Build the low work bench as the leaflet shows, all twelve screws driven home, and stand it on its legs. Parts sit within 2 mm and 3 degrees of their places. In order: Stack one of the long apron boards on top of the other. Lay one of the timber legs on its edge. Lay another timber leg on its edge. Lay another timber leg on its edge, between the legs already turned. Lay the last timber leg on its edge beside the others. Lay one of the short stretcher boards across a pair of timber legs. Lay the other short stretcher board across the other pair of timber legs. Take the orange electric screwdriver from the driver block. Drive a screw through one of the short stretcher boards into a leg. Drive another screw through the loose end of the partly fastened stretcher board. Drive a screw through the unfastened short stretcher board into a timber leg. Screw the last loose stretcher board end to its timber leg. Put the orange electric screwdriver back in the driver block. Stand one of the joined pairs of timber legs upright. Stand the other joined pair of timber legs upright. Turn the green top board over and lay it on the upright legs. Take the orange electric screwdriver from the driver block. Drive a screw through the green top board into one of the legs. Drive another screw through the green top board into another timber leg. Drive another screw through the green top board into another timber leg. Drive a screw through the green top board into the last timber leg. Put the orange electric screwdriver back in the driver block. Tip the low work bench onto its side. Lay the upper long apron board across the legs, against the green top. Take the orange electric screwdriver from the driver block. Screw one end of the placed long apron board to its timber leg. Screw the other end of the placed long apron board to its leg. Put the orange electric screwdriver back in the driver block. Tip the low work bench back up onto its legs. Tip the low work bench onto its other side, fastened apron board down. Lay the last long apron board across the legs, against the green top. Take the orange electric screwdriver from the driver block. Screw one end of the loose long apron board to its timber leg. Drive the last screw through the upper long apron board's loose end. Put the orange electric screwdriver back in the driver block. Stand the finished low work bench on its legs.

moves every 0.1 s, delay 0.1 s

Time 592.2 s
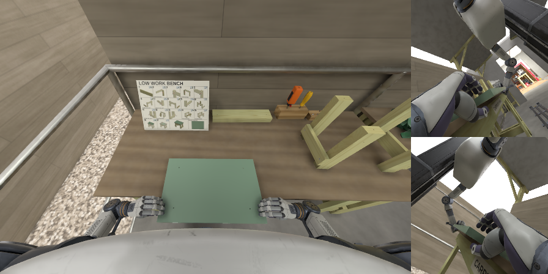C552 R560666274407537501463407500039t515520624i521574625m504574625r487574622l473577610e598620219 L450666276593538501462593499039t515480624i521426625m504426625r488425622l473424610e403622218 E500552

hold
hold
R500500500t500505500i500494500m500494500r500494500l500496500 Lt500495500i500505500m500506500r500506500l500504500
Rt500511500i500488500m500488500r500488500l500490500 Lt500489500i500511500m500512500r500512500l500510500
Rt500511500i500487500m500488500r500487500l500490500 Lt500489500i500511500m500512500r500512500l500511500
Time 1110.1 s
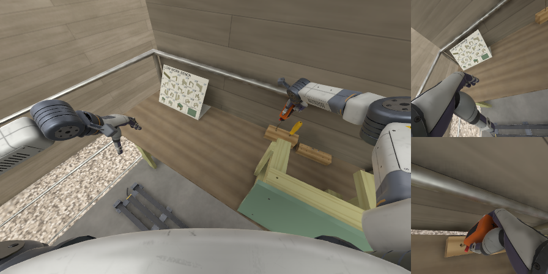C552 R615629399495600508586500551037t515520627i522572628m503571629r490543556l478541551e606554303 L426602328499600500476500403096t515513623i521394624m504394626r488393621l472395602e360563247 E500552

hold
hold
hold
hold
R499492499501500499500
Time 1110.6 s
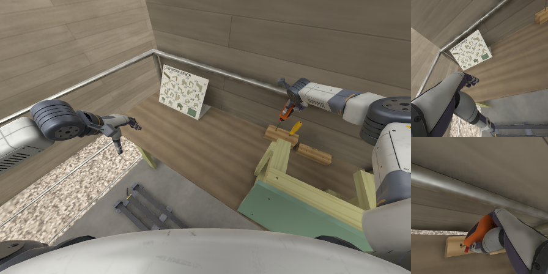C552 R615629399495600508586500551037t515519628i521572629m502571630r490543556l478541551e606554303 L426602328499600500476500403096t515513623i521394624m504394626r488393621l472395602e360563247 E500552

R498484498502500498500
R495473495502500498500
R492465492502500498500e512478491 Le500500501
R490456488502500498500e514472487
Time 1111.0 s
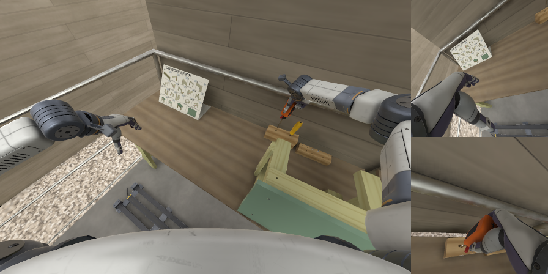C552 R614622398497599510586497551037t515519628i521572629m502571630r490543556l478541551e608551301 L426602328499600500476500403096t515513623i521394624m504394626r488393621l472395602e360563247 E500552

R490450484
R489447481501500499500
R488448480
R487450480e511477484
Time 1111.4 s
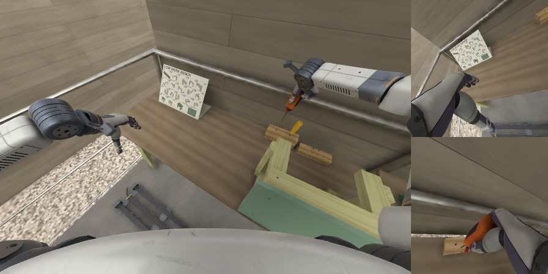C552 R610602392499599513586494551037t515519628i521572628m502571630r490543556l478541551e615539295 L426601328499600500476500403096t515513623i521394624m504394626r488393621l472395602e360563247 E500552

R487451481e508477486
R487450481e507479486
R488449480e506481487
R491453482e504483489
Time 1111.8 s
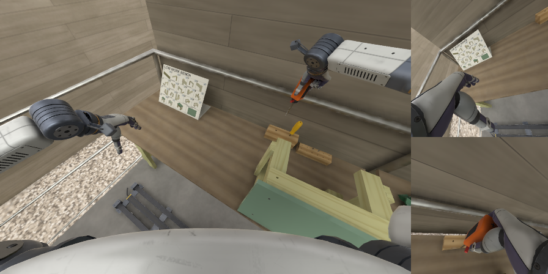C552 R605583384499599513586494551037t515519628i521571628m502571630r490543556l478541551e619531288 L426601328499600500476500403096t515513623i521394624m504394626r488393621l472395602e360563247 E500552

R492459485
R494471490
R495480494
R498490498
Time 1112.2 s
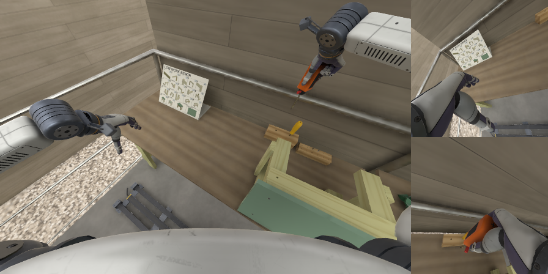C552 R602569379499599513586494551037t515519628i521571628m502571630r490543556l478541551e620525285 L426601329499600500476500403096t515513623i521394624m504394626r488393621l472395602e360563247 E500552

hold
hold
hold
R499498499 L499500499 B499499499
B494492490
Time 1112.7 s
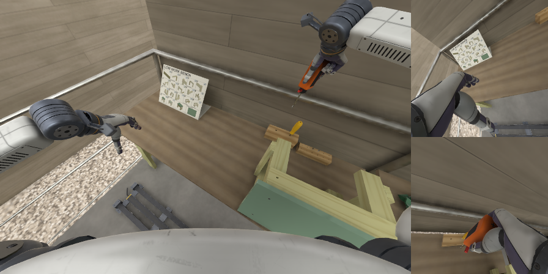C552 R602567378499599512586494551037t515519628i521571628m502571630r490543556l478541551e620525284 L426601328499600500476500403096t515513623i521394624m504394626r488393621l472395602e360563247 E500552

B487480474
R504499497 B479467457
B474458446
B475454443
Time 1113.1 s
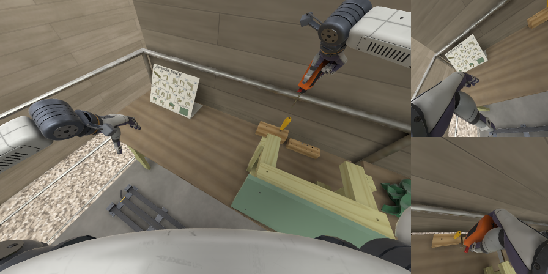C552 R602566378500599512586494551037t515519628i521571628m502570630r490543556l478541551e623524283 L427602328500600499476499403096t515513623i521394624m504394626r488393621l472395602e363562246 E500552

L504498498500500501500 B479458449
B486469463
L491503501 B494484481
hold
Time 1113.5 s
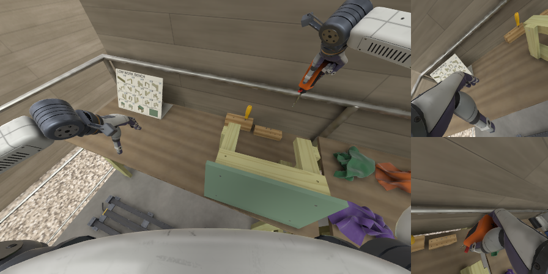C552 R601567378498599513586495551037t514519628i521571628m502571630r490543556l478541551e617525285 L425600329498600500476499403096t515513623i521394624m504394626r488393621l472395602e357563248 E500552

hold
hold
hold
hold
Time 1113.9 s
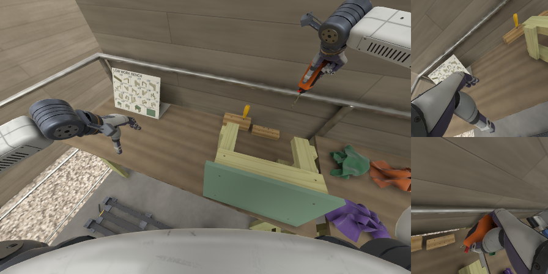C552 R602566378499599512586494551037t514519628i521571628m502571630r490543556l478541551e621525284 L426602328499600499476499403096t515513623i521394624m504394626r488393621l472395602e361563247 E500552

hold
hold
hold
hold
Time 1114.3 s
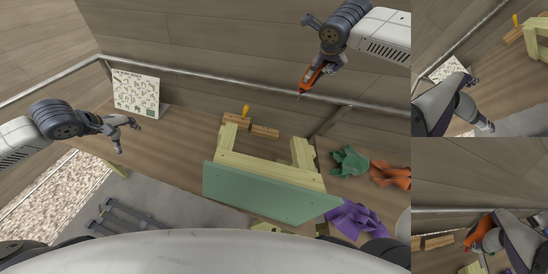C552 R601567378499599512586495551037t514519628i521571628m502571630r490543556l478541551e620525284 L426601328499600499476499403096t515513623i521394624m504394626r488393621l472395602e359563247 E500552

hold
R502505502500499500500
R501512506500497500500
R499523513500495500500
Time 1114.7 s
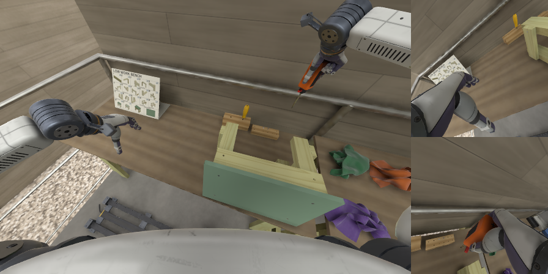C552 R602567378499599512586494551037t514519628i521571628m502571630r490543556l478541551e620525284 L426601328499600499476499403096t515513623i521394624m504394626r488393621l472395602e360563247 E500552

R498531518500493500500
R498541522500491500500
R500546524500490500500e495517511
R500547523501489500500e494517512
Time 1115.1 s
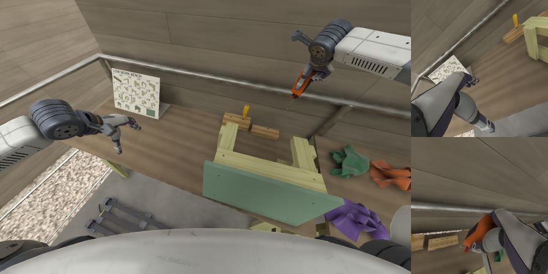C552 R601580385498599512580495559037t514519628i521571628m502571630r490543556l478541551e619530288 L426601328499600499476499403096t515513623i521394624m504394626r488393621l472395602e360563247 E500552

R499546523501489500500e492517513
R498546523501489500500e490519515
R498546524500490500500
R498547526500489500500
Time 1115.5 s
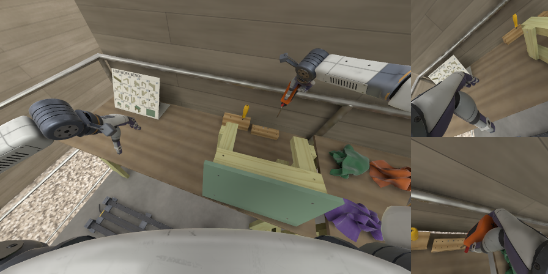C552 R601599395496599511571495571037t514519628i521571628m502570630r490543556l478541551e615537294 L426601328499600499476499403096t515513623i521394624m504394626r488393621l472395602e360563247 E500552

R498547527501489500500
R500545526501490500500
R500542523501491500500
R500536518501493500500e478523515
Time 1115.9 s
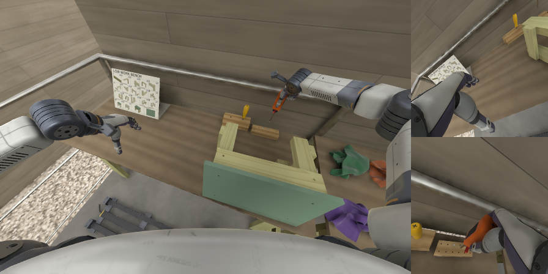C552 R600619405494599510559495580037t514519628i521571628m502570630r490543556l478541551e608549301 L426601328499600499476499403096t515513623i521394624m504394626r488393621l472395602e360563247 E500552

R499528511501495500500
R499518506
R499511502
R499504501
